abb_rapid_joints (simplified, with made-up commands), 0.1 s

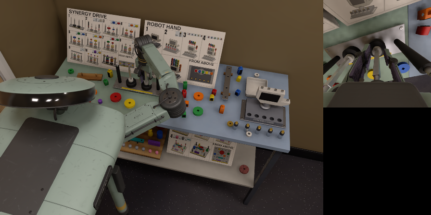R joints 61 106 -86 100 -74 91 -124, 723 -81 66, 1 0 -100, -28 -96 0, 35. Torso joints 576. Base. Camera -271 -419 1175, 60 15 -79, 25 -97 0
MoveAbsJ [61.1,105.9,-86.0,100.3,-74.0,90.7,-123.5], v10, fine, tool0;
g_MoveTo 35.1;
Set_torso [576.3];
Set_base [0.0,0.0,0.0];

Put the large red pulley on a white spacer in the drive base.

MoveAbsJ [61.1,106.7,-85.2,99.8,-73.1,91.6,-123.3], v40, fine, tool0;
Set_base [-0.2,0.1,0.0];
